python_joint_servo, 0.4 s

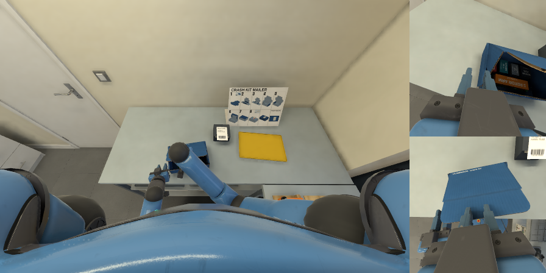R joints -53 11 113 -16 -106 36, 395 108 244, 37 6 -93, 17 -99 0, 28. L joints 1 -38 121 -13 -32 20, 370 247 134, 78 13 -61, 20 -98 5, 28. Torso joints 843. Base. Head 0 58. Camera 98 0 904, 53 0 -85, 0 -100 0
right.servo_j([-0.925, 0.184, 1.969, -0.271, -1.859, 0.635])
right.gripper.move(0.028)
left.servo_j([0.013, -0.663, 2.107, -0.234, -0.550, 0.356])
left.gripper.move(0.028)
torso.move(0.843)
base.move(0.000, 0.000, 0.000)
head.move(0.000, 1.013)

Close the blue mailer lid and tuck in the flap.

left.servo_j([0.255, -0.571, 2.132, 0.168, -0.797, -0.322])
left.gripper.move(0.056)
